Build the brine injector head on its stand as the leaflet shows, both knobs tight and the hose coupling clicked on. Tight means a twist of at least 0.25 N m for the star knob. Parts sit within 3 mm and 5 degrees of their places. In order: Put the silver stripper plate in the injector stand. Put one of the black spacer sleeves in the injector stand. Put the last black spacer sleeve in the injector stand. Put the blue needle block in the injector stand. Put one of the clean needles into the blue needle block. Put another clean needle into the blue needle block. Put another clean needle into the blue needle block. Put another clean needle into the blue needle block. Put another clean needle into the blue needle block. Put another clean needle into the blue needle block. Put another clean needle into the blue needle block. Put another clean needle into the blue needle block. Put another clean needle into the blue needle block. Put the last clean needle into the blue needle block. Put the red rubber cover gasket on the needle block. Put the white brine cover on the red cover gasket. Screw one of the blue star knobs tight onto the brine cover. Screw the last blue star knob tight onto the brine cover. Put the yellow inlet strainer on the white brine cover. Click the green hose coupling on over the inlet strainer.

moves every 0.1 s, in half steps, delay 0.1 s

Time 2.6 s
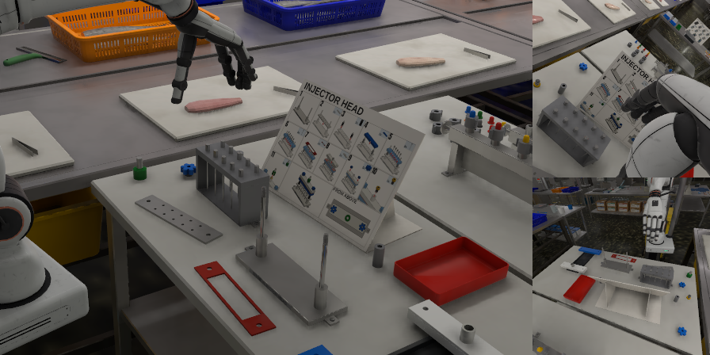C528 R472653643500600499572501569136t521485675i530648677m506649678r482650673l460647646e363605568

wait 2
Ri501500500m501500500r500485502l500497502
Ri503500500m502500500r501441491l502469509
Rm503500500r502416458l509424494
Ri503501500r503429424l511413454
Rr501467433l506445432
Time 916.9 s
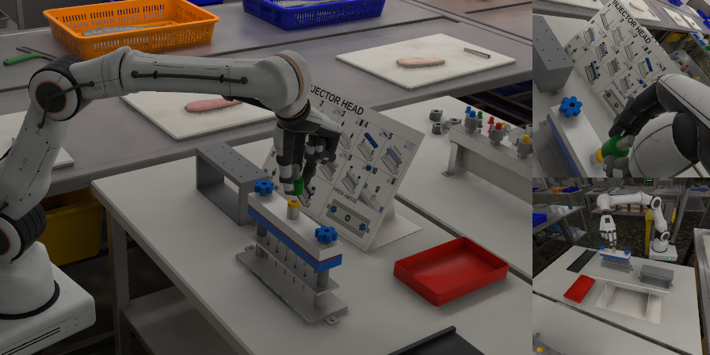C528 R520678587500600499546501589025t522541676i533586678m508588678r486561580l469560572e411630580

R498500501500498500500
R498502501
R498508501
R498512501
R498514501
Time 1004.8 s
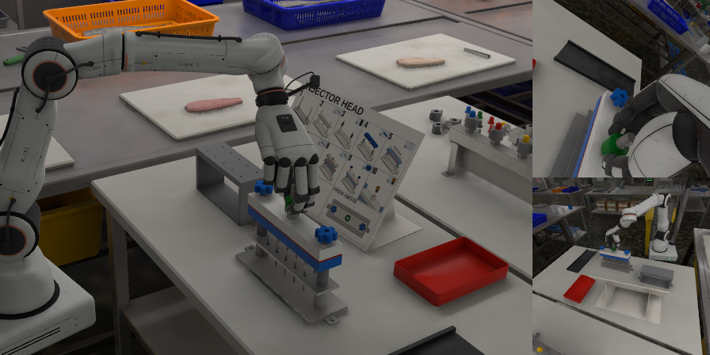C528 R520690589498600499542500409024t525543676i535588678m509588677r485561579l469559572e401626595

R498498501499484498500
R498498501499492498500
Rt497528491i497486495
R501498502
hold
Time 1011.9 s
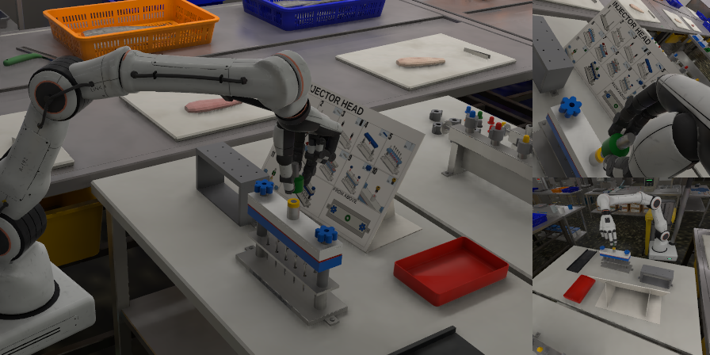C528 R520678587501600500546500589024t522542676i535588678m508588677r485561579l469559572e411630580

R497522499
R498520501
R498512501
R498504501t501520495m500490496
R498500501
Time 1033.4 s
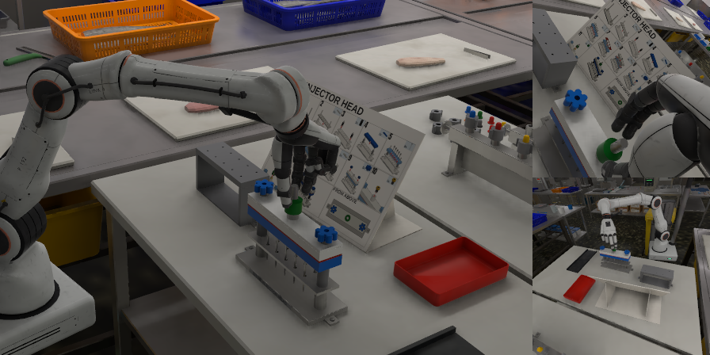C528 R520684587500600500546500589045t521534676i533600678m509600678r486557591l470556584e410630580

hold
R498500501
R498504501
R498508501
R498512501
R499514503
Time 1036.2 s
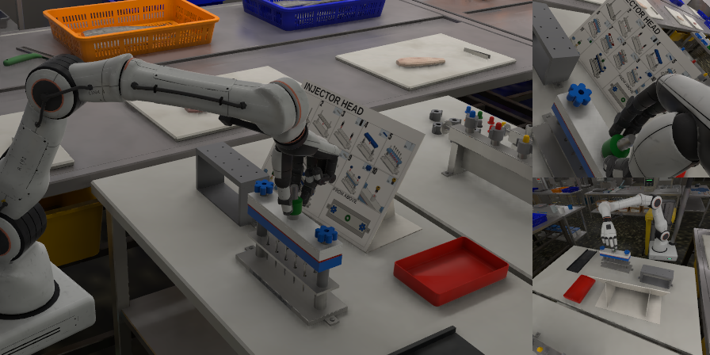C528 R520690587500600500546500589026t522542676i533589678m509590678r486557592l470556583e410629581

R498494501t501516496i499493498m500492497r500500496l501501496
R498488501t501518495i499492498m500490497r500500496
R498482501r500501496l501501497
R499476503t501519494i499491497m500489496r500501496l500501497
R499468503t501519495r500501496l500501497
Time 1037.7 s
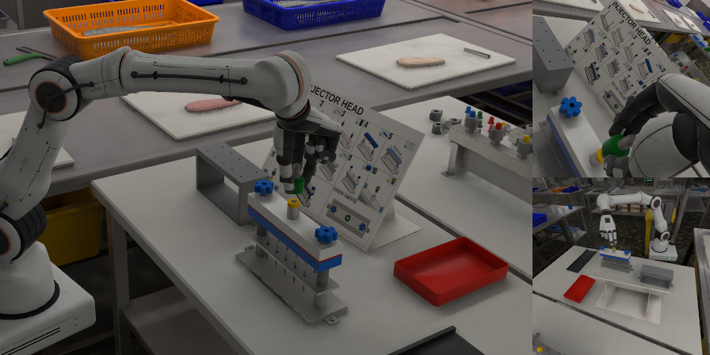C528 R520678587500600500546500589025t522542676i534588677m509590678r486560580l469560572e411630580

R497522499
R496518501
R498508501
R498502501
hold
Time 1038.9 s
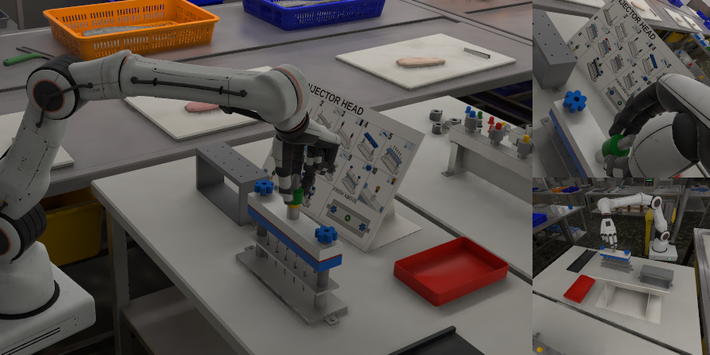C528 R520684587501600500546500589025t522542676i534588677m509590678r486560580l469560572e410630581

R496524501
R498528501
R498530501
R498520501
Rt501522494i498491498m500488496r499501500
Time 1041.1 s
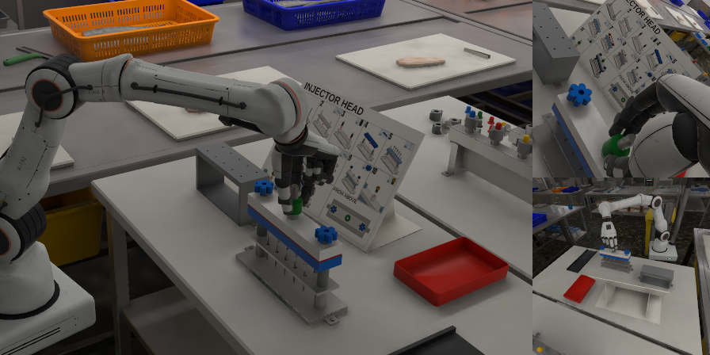C528 R520690587501600500546500589025t522543676i534588678m509590678r485561579l469560572e410629581

Rt500499500i500501500m500501500
Rt500499500i500501500m500501500
Rt500499500i500502500m500502500
Rt500498500i500503500m500502500
Rt500496500i500506500m500505500r500499502l500499502
Rt500496500l500500504
Ri500504500r500497508l500498505
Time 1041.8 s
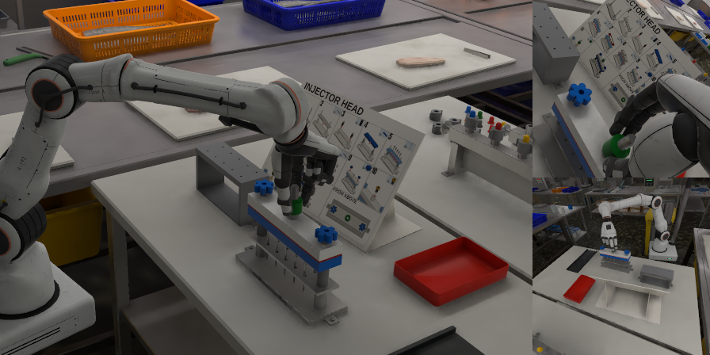C528 R520690587500600500546500589033t522539677i534592678m509594678r486561580l469560573e410629581

Rr500498505l501497508
Rr500498509l501498505
Rr500499507l501500504
Rr500499506l501500502
Rl501500502
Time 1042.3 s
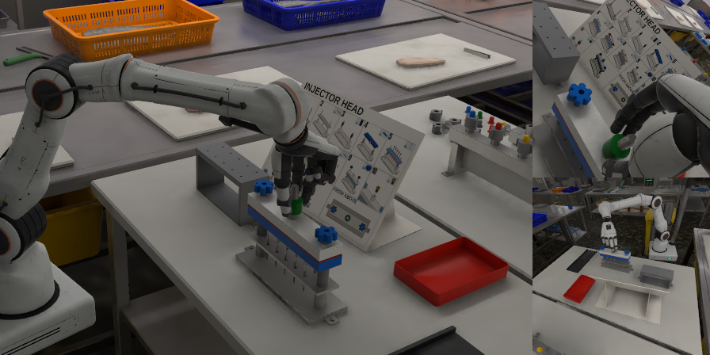C528 R520690587500600500546500589039t522536677i534596678m509597678r486557591l469557581e410629581

hold
Rt500503500i500498500m500497500r500500501l501499502
Rt500505500i500496500m500495500
Rm500495500
Rt500504500i500496500m500495500
Rt500504500i500496500m500495500
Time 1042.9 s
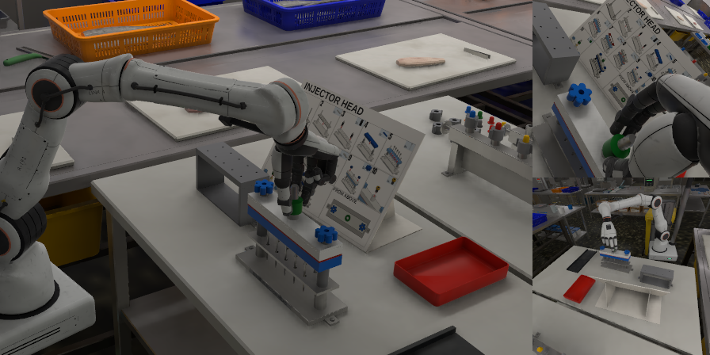C528 R520690587500600500546500589032t522540677i534593678m509593678r486557594l470556584e410629581

Rt500499500i500496500m500500499
Ri500496501m500501500
Ri500496500
Rt500503500i500500499m500499500r500500499
Ri500501499r500500498l500500499
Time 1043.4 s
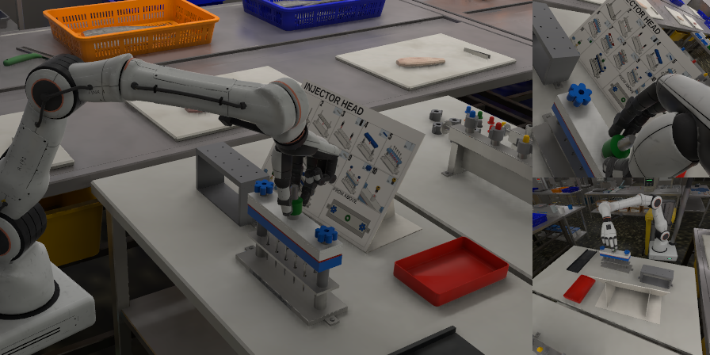C528 R520690587501600500546500589030t522539677i534588679m509592678r486557594l470556584e410629581

Rt500505499m500498499r500500497l500500498
Rt500503499i500499500
Rr500501498l500500498
hold
R498496501
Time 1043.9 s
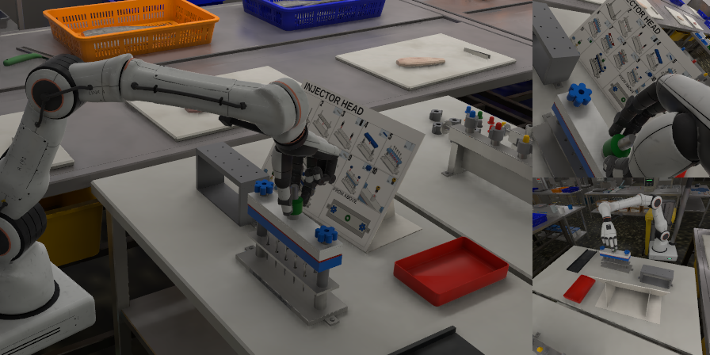C528 R520690587500600500546500589028t522541677i534589678m509592678r486557591l470556582e410629581

Rr500500499
R499496503
R498496501
R498494501
hold
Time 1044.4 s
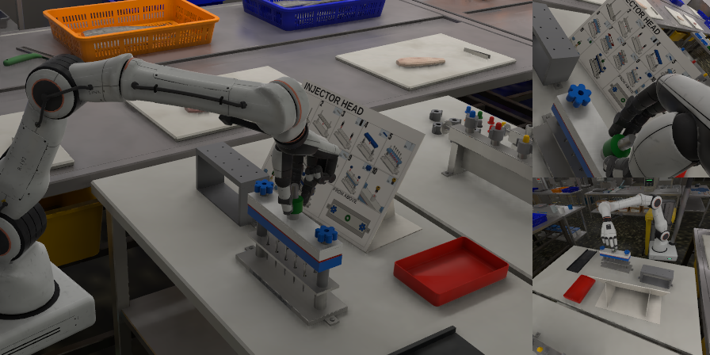C528 R520690587500600500546500589028t522541677i534589678m509592678r486557590l469556581e410629581

R498496501
hold
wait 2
Rt500508498i499496499m500496499
Rt501517496i498492498m500492497r500501497l501501498
Rt502525492i498488496m499487495r500500496l501501496
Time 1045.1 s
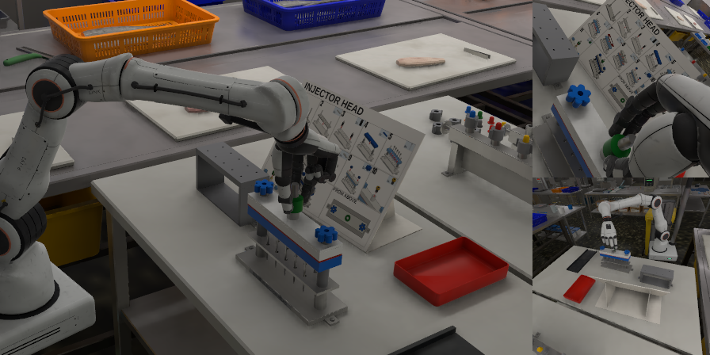C528 R520689587500600500546500589027t522542676i534588678m509591678r486557590l469556581e410630581

Rt502527492i498487496m499486495r500500496
Rr500501496l501501497
R498496501t502527491r500501496l500501497
R498492501r500501496l500501497
R496488500500502500500m499486494r499501496l500501497
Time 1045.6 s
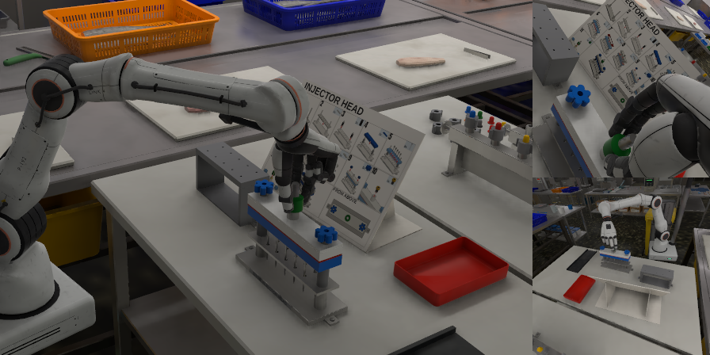C528 R520689587500600500546500589024t522543676i534587678m509590678r486558584l470558576e410630581

R496488500500514500500
R498492501500526500500r499502498l500501498
R499496503500532500500
R499498503499534498500
R498496501499534498500
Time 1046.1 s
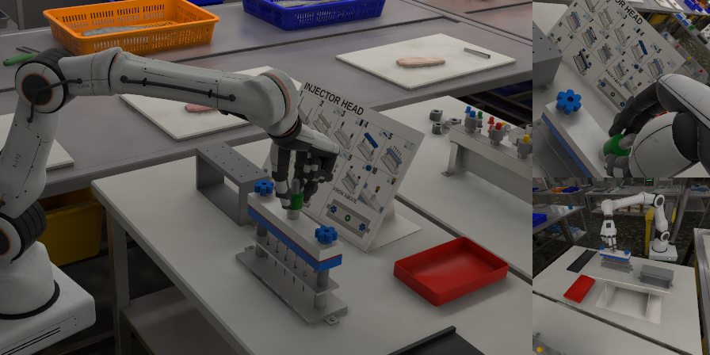C528 R520687587499600500562500578024t522544676i534587678m508590678r485560580l469559573e405627582

R497498499499530498500
R496502500499518498500
R496508501
R498512501
R498514501
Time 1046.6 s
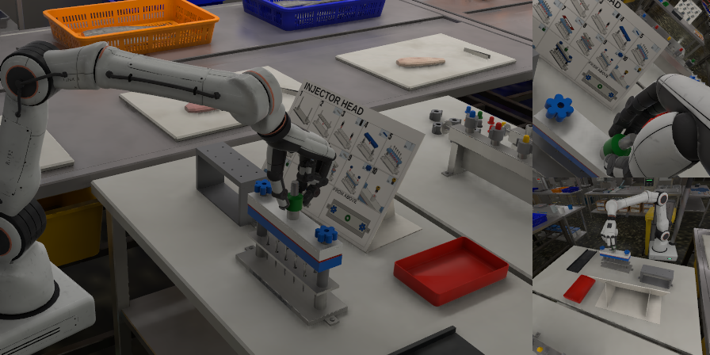C528 R520688587500600500575500566024t522544676i534587678m508590678r485560580l469559572e398625584

R498514501
R498514501
R497512499
R497514499
R498516501
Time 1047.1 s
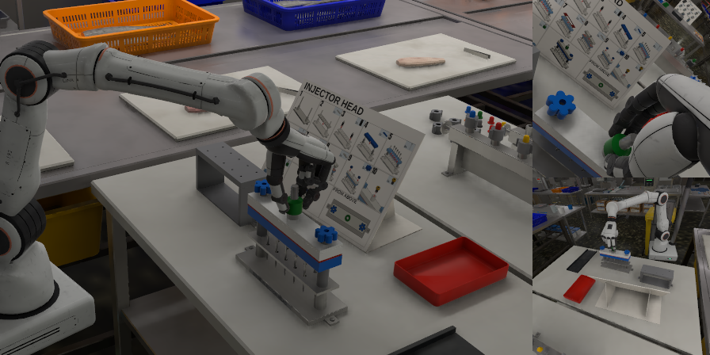C528 R520690587501600500575500566024t522544676i534587678m508590677r485560580l469559572e397625584

Rt501526492r500501499
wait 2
R498510501
R500504500
R500500500
R500496500
R498494501
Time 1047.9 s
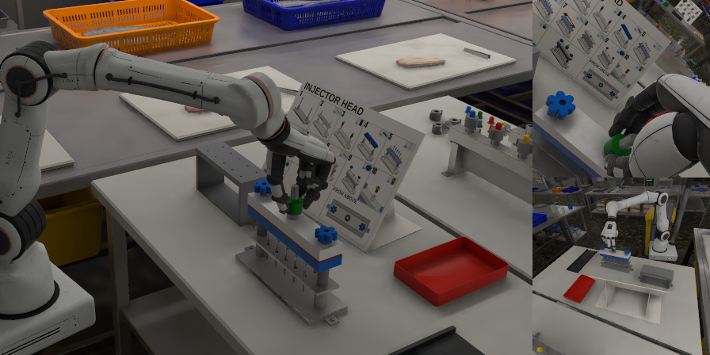C528 R520690587500600499575500566024t522544676i534587678m508590677r486561579l469559572e398625584

R498492501
hold
hold
hold
R498492501
R498486501500504500500
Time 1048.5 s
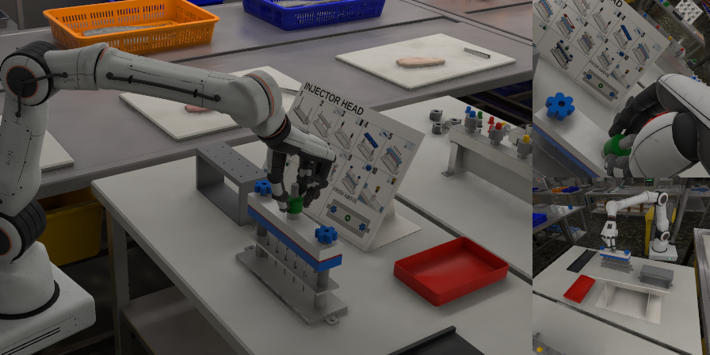C528 R520689587500600499575500566024t521544676i534587678m508590677r486561579l469559572e398625584

R498486501500516500500
R498490501500526500500
R498494501499532498500
R498498501499534498500
R496498501499532498500
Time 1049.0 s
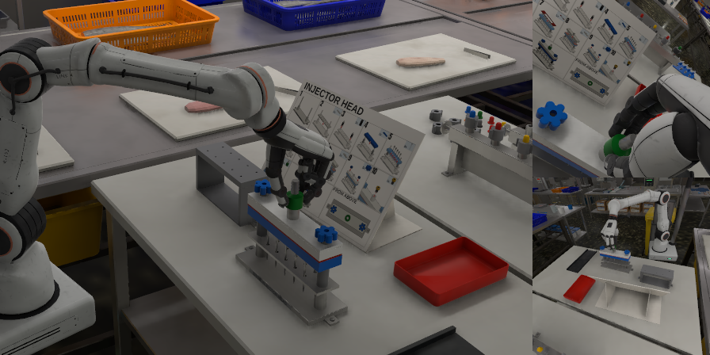C528 R520687587500600500586500552024t522544676i534587678m508590677r486561579l469559572e393624586

R498498501499530498500
R498504501499518498500
R497508499498506501500
R499514498
R499518498
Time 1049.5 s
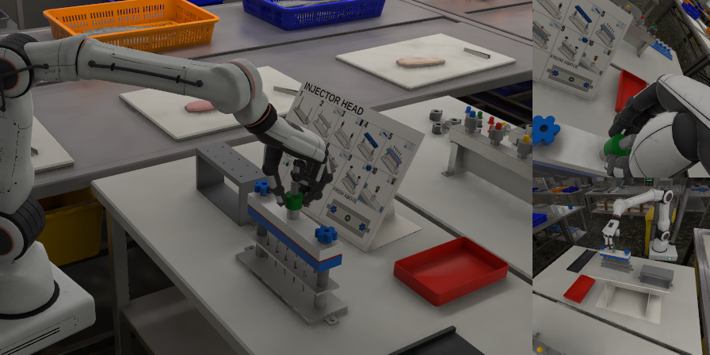C528 R519687588500600500595500532024t521544676i534587678m508591678r486561579l469559572e388623588

R497520499
R497522497
R499524496
R499524496
hold
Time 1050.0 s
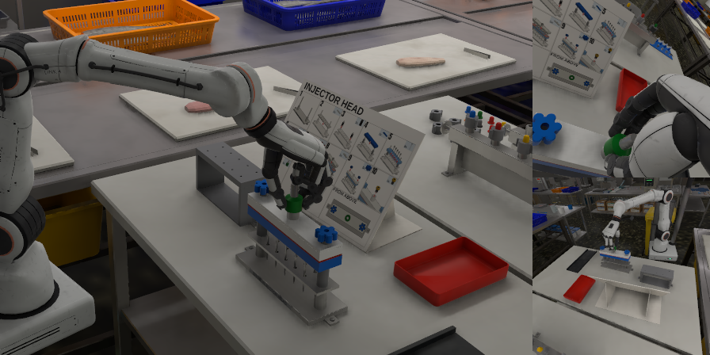C528 R519689588501600499595500532024t521544676i534587678m508590677r486561579l469559572e388623588

Rt500526491
R499514496
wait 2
R499508498
R499502498
R499498498
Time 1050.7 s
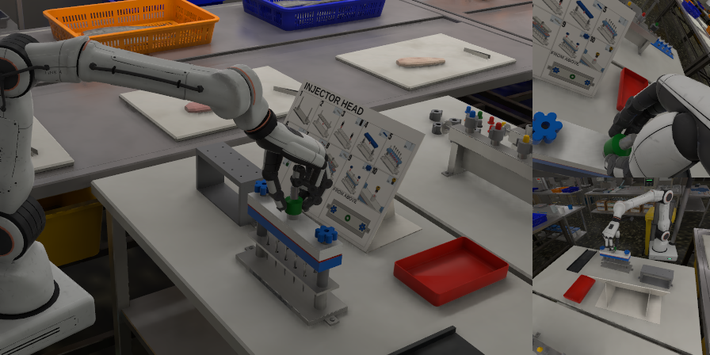C528 R519690588500600499595500532024t521544676i534587678m508590677r486561579l469559572e388623588

R499496498500500500500
R499494498
R499492498
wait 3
R497490499
hold
R499490498
hold
hold
R497492499
R497494499
R497496499
R499498498
hold
hold
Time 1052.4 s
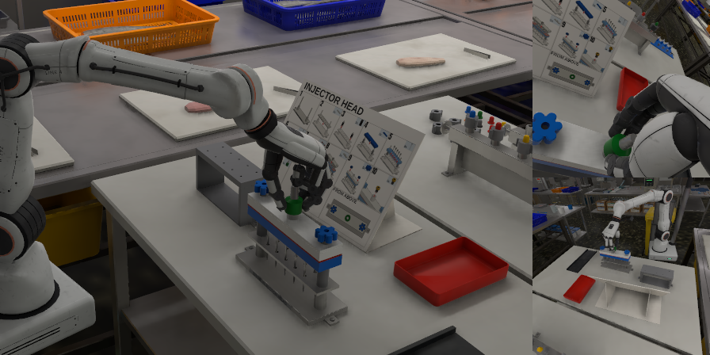C528 R519690588500600499595500532025t521543676i534588678m508591678r486561579l469559572e388623588

Rt500513496i499494498m500492497
Rt500499500i500499500m500499500
Ri500501500m500501500
Rt500499500i500502500m500502500
R497500499t500499500i500502500m500502500
Rt499498500i500503500m500503500
Rt499491500i500511500m500508500r500498505l501498504
Rt500486500i499517500m500513500l500498504
Rt500487500m501511500r500497510l501498508
Rl501498506
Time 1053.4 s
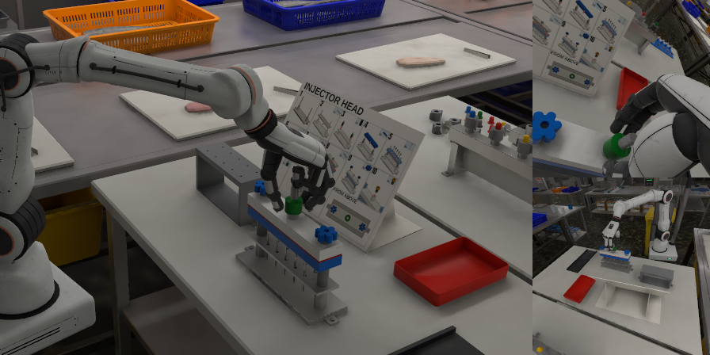C528 R519690587500600499595500532046t521533676i534600678m508601678r486559583l469557575e388623588

Ri500502500r500500505l501500504
Rm500501500r500500503l500500502
Rr500500503l500500503
hold
Rr500499502
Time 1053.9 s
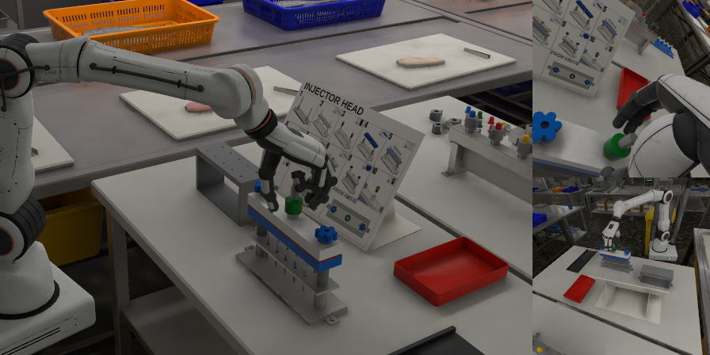C528 R519690587500600499595500532061t521525676i533607678m509607678r486558592l469556583e388623588

Rl501500501
Rr500500501
R498492501
R498482501
R498466501
R497448499
R499436498
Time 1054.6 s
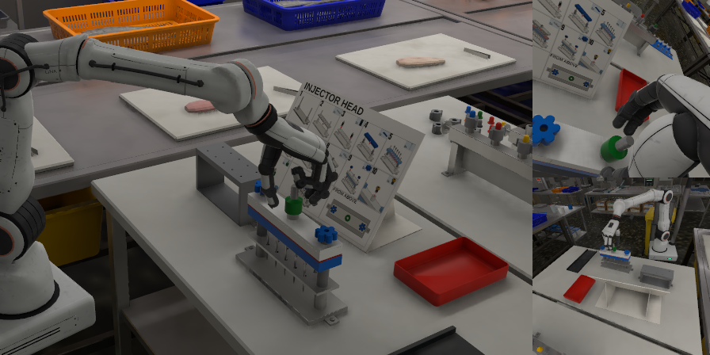C528 R519686588500600499595500532061t521525676i533607678m509607678r486557594l470556584e388623588

R499432498
R499434496
R494436496
R486444492
R478452487
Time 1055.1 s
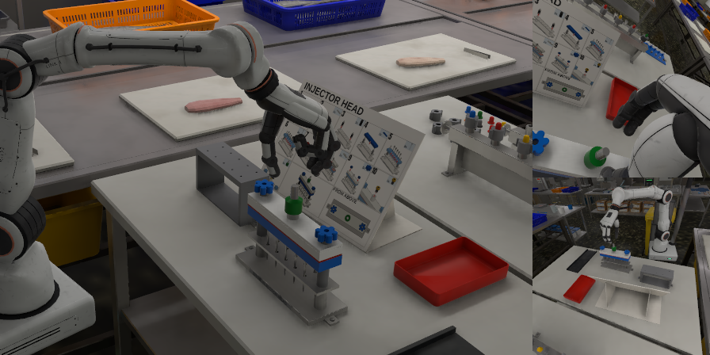C528 R519669587500600499595500532061t521525676i533607678m509608678r486557594l470556584e389623587

R467462480
R457472476
R449480472
R445484467
R442486466
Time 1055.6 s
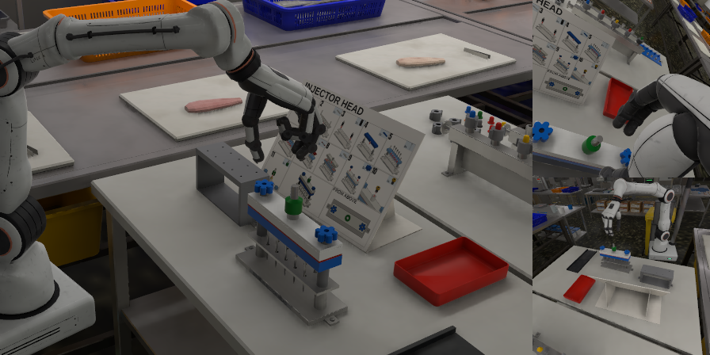C528 R509659581501600499595499532061t521525676i533607678m509608678r486557594l470556584e382622588

R443486468
R453488471
R467492480
R483496489
R492496497
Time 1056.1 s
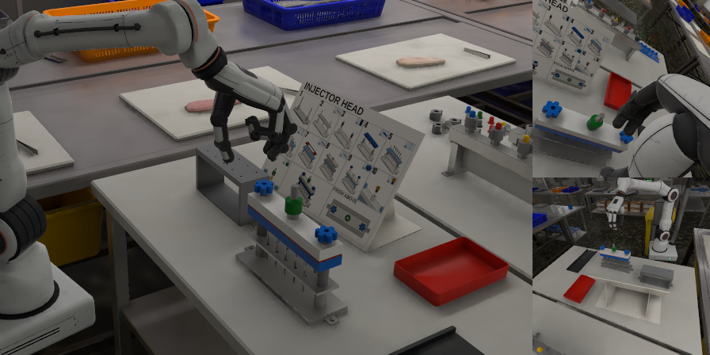C528 R496656573501600500595499532061t521525676i533607678m509608678r486557594l470556584e373622590

hold
R500500500
hold
hold
hold
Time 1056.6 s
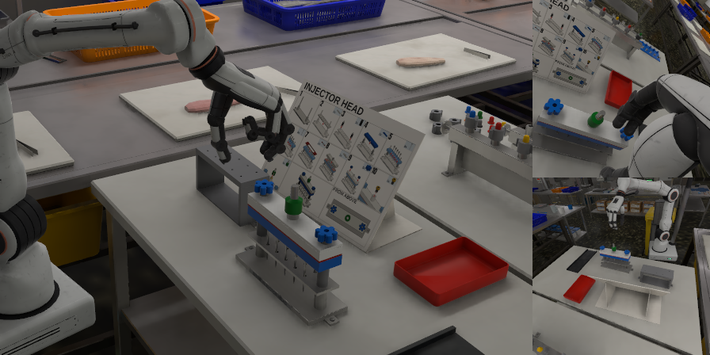C528 R495656572500600499595500532061t521525676i533607678m509608678r486557594l470556584e373622590

hold
R500500500
hold
hold
hold
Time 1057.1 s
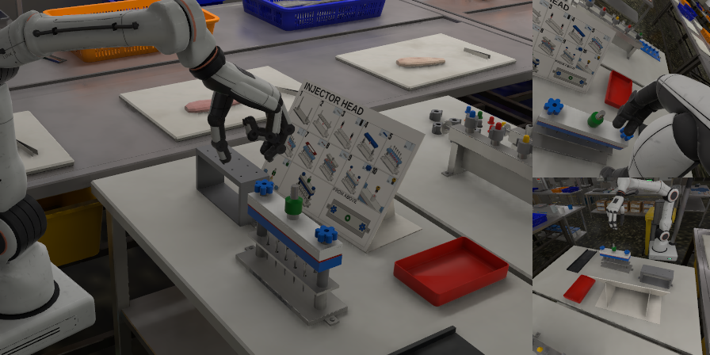C528 R495656572500600499595500532061t521525676i533607678m509608678r486557594l470556584e373622590

hold
hold
hold
hold
hold
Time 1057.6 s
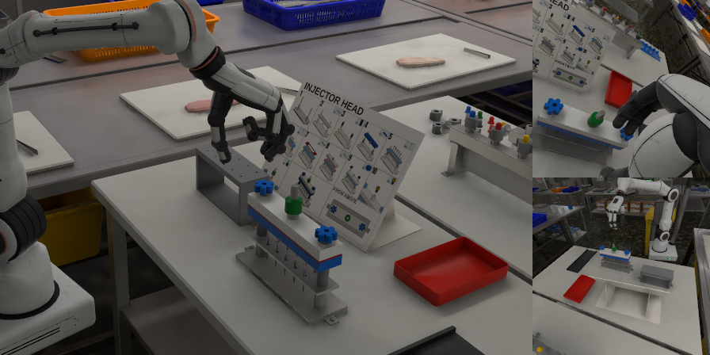C528 R495656572500600499595500532061t521525676i533607678m509608678r486557594l470556584e373622590

done
